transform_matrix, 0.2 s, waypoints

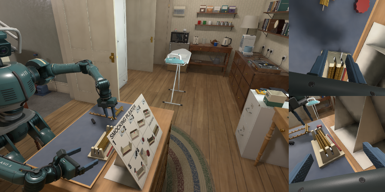R 662 -160 959, 27 92 -28, 96 -29 0, 110. L 604 166 958, 14 1 -99, 99 6 14, 40. Base. Camera 1064 -587 1534, -27 85 -45, 95 32 2
right matrix: 0.081 0.958 0.274 0.662 0.264 -0.286 0.921 -0.160 0.961 -0.002 -0.276 0.959; gripper: 0.110
left matrix: -0.062 0.988 0.144 0.604 0.998 0.060 0.015 0.166 0.006 0.144 -0.990 0.958; gripper: 0.040
base: 0.000 0.000 0.000

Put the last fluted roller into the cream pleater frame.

right matrix: 0.081 0.958 0.275 0.662 0.265 -0.286 0.921 -0.159 0.961 -0.002 -0.277 0.959
left matrix: -0.053 0.992 0.117 0.593 0.999 0.051 0.016 0.205 0.010 0.117 -0.993 0.956; gripper: 0.037
